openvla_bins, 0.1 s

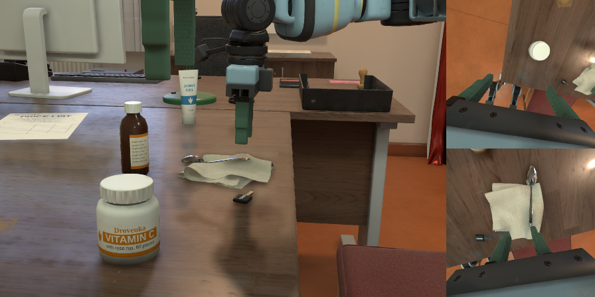R 36 -26 885, -2 96 28, 19 -27 94, 41. L -48 -85 486, -1 96 26, 11 -26 96, 110. Camera 283, 1 -96 -26

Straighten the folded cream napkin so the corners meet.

134 130 123 128 124 127 95 128 128 128 128 128 128 255
